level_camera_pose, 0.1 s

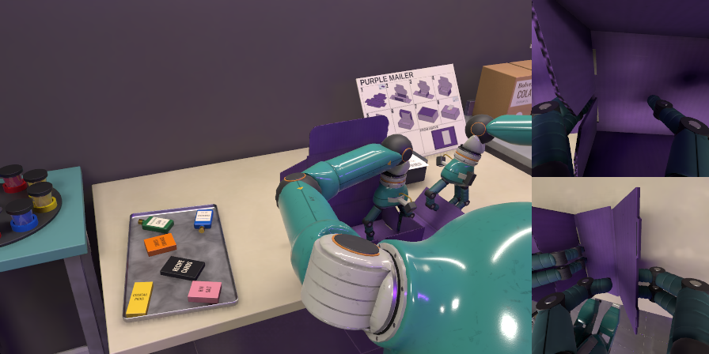R 443 659 1010, -33 94 -13, 87 35 34, 21, tips 0 -19 126, 12 19 128, -12 20 127. L 303 694 972, 2 100 1, -92 2 -38, 75, tips 0 47 145, 12 -46 146, -12 -44 146. Base. Camera 713, 0 48 88, 100 1 0
R611665503467594487587535534021t500500500i500500500m500500500 L576674493502600501408502462075t500500500i500500500m500500500 B500500500

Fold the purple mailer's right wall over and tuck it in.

R611664503460590483584543533002t500509497i500490498m500490498 L576677493500600500408500462074t500497500i500492501m500504500
